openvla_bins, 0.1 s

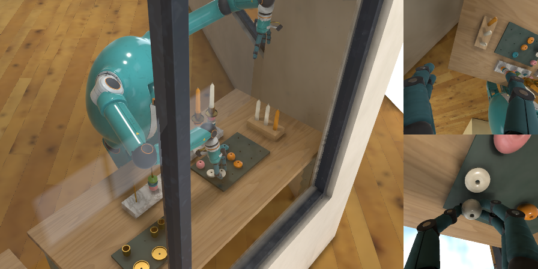R 83 163 1892, 25 75 62, 17 -66 73, 29, tips 0 -23 145, 12 24 147, -12 23 146. L 269 -393 2000, -1 75 67, -44 59 -67, 126, tips 0 75 145, 12 -74 147, -12 -74 147. Base. Camera 1432, 1 -75 -67

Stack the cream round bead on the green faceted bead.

128 122 123 128 127 128 30 128 128 128 128 128 128 128 128 128 128 128 128 128 128 128 255 128 128 128 128 128 128 128 128 128 128 128 128
